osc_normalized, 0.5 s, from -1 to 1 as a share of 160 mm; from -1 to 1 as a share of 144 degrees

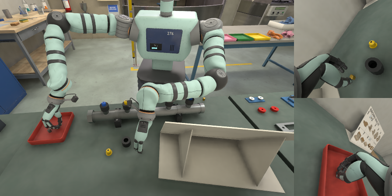R 554 -435 24, 0 0 -100, 92 -38 0, 4, tips 13 30 104, 20 46 105, 5 48 105. L 593 -27 48, 0 0 -100, -100 1 0, 25, tips 13 -21 105, 20 -58 106, 6 -58 106. Base. Camera 860 45 528, -75 -13 -65, -18 98 0

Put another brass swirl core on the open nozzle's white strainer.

[0.000, 0.000, 0.000, 0.000, 0.000, 0.000, 1.00, 0.000, 0.000, 0.000, 0.000, 0.000, 0.000, 0.000, 0.000, 0.000, 0.015, 0.013, -0.168, 0.000, 0.000, 0.000, 0.39, 0.000, 0.000, 0.000, 0.000, 0.000, 0.000, 0.000, 0.000, 0.000, 0.000, 0.000, 0.000]
